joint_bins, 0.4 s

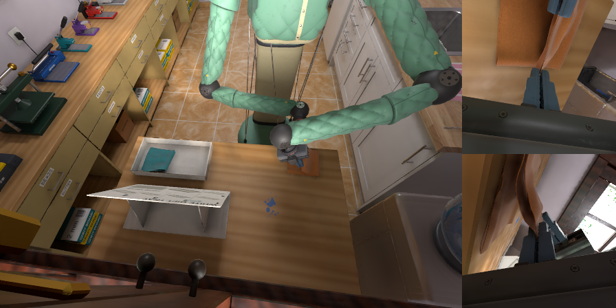R joints 18 19 -72 109 -60 -75 134, 605 98 59, 100 1 -10, 7 62 78, 2. L joints 69 26 -97 99 61 -106 76, 694 86 70, 0 48 -88, 0 88 48, 2. Torso joints 831. Base. Camera 1157 -110 868, -52 -11 -85, -12 99 -5

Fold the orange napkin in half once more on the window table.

127 129 128 128 127 129 132 0 128 127 127 127 128 128 128 0 128 128 128 128
